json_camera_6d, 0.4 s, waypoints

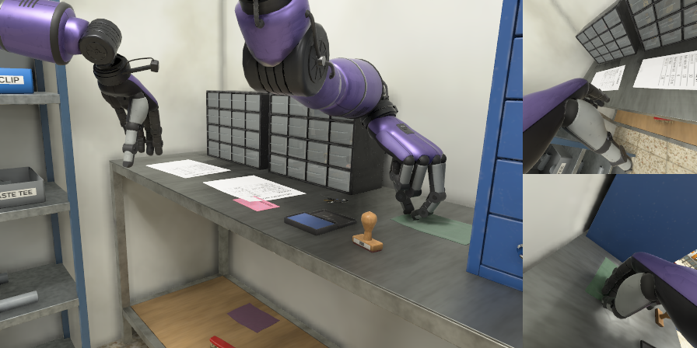R 388 89 1021, 1 98 20, 59 15 -79, 3, tips 27 70 214, 40 99 217, 10 101 217, -18 75 98, -38 73 89. L -348 -60 1175, -1 98 22, -11 21 -97, 168, tips 26 19 216, 37 -182 218, 7 -183 219, -22 -184 213, -49 -181 180. Camera 1207, 1 -98 -22
{"right": {"position": [0.388, 0.089, 1.021], "rotation": [0.806, -0.123, 0.579, 0.592, 0.153, -0.791], "gripper": 0.003, "thumb": [0.027, 0.070, 0.214], "index": [0.040, 0.099, 0.217], "middle": [0.010, 0.101, 0.217], "ring": [-0.018, 0.075, 0.098], "little": [-0.038, 0.073, 0.089]}, "left": {"position": [-0.348, -0.060, 1.175], "rotation": [0.994, 0.037, -0.108, -0.113, 0.215, -0.970], "gripper": 0.168, "thumb": [0.026, 0.019, 0.216], "index": [0.037, -0.182, 0.218], "middle": [0.007, -0.183, 0.219], "ring": [-0.022, -0.184, 0.213], "little": [-0.049, -0.181, 0.180]}}

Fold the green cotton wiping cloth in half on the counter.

{"right": {"position": [0.388, 0.093, 1.021], "rotation": [0.809, -0.119, 0.576, 0.588, 0.149, -0.795], "gripper": 0.001, "thumb": [0.028, 0.076, 0.212], "index": [0.040, 0.095, 0.216], "middle": [0.010, 0.096, 0.216], "ring": [-0.018, 0.075, 0.098], "little": [-0.037, 0.072, 0.090]}, "left": {"position": [-0.347, -0.060, 1.175], "rotation": [0.993, 0.038, -0.108, -0.113, 0.215, -0.970], "gripper": 0.168, "thumb": [0.026, 0.019, 0.216], "index": [0.037, -0.182, 0.218], "middle": [0.007, -0.183, 0.219], "ring": [-0.022, -0.184, 0.213], "little": [-0.049, -0.181, 0.180]}}
